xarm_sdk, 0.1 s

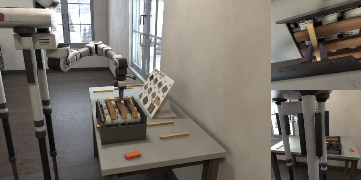R 597 -75 936, 0 0 -100, 0 -100 0, 22. Base. Camera 353 -1339 1424, 24 92 -32, 97 -25 2
arm.set_servo_cartesian([596.6, -74.9, 935.5, -179.9, 0.0, 0.0])
arm.set_gripper_position(168)
base.move(0.0, 0.0, 0.0)

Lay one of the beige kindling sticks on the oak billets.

arm.set_servo_cartesian([596.7, -74.9, 935.2, -179.9, 0.1, 0.0])
arm.set_gripper_position(215)
base.move(0.1, -0.1, 0.0)
